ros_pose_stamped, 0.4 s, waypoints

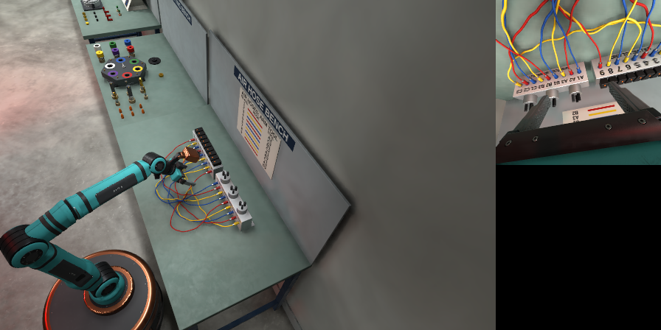R 637 38 204, 66 -13 -74, 20 98 0, 110. Base. Camera 204 -811 1450, 45 45 -77, 78 -62 9
pose: {position: {x: 0.6374, y: 0.0379, z: 0.2044}, orientation: {x: 0.096, y: 0.928, z: -0.035, w: 0.358}}
gripper: {position: 0.1095}
base: {forward: 0.0000, left: 0.0000, turn_left: 0.000}

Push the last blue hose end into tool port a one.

pose: {position: {x: 0.6315, y: 0.0401, z: 0.2104}, orientation: {x: 0.095, y: 0.928, z: -0.037, w: 0.357}}
base: {forward: 0.0002, left: -0.0005, turn_left: 0.000}
